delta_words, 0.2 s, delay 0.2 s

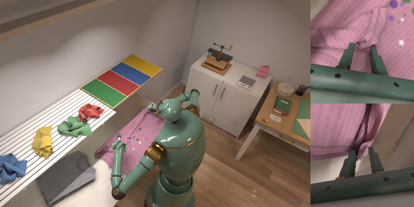R 74 1473 1392, -58 71 41, -80 -60 -9, 28. L -162 1461 958, -7 86 50, 99 11 -5, 33. Base. Camera 2302, 5 70 71, 100 -8 0

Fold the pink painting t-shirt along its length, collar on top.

R left 20 up 26 near 9 tipaway 3 ccw 5 tipright 4 open 4 L left 46 up 31 near 3 tipaway 2 ccw 11 B500500500
